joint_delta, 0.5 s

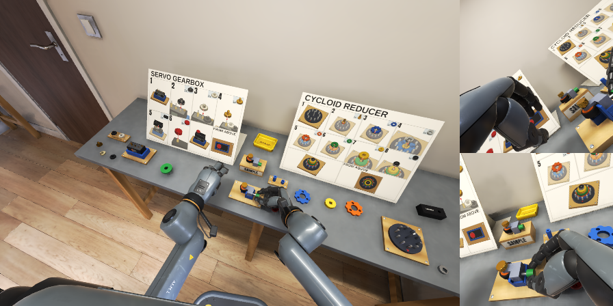R joints -12 27 -40 110 -11 -32 105, 469 -48 33, 25 78 -58, 88 -43 -21, 2, tips 17 33 123, 25 58 125, 6 44 66, -13 42 59. L joints -27 3 -22 105 -54 3 45, 494 95 86, 69 -17 -70, -66 25 -71, 31, tips 16 -23 124, 26 -71 125, 6 -70 124, -13 -40 67. Torso joints 721. Base. Camera 126 11 671, 63 9 -77, 14 -99 0

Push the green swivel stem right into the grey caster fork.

R506481494490489493499498t501508498i499493497m500501500r500501500 L500500500500500500500501t500501500i500500500r500500500 B500500500
